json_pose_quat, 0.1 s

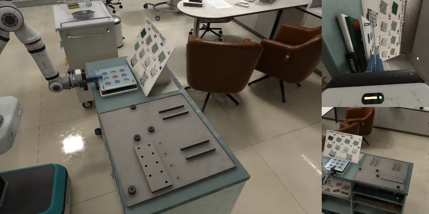R 613 170 64, 99 13 -5, 5 1 100, 4. Base. Camera 691 -918 781, 18 73 -66, 97 -22 1
{"arm": {"position": [0.613, 0.170, 0.064], "rotation": [0.453, 0.478, 0.545, 0.518], "gripper": 0.004}, "base": [0.000, 0.000, 0.000]}

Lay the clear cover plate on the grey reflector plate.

{"arm": {"position": [0.613, 0.170, 0.065], "gripper": 0.018}}
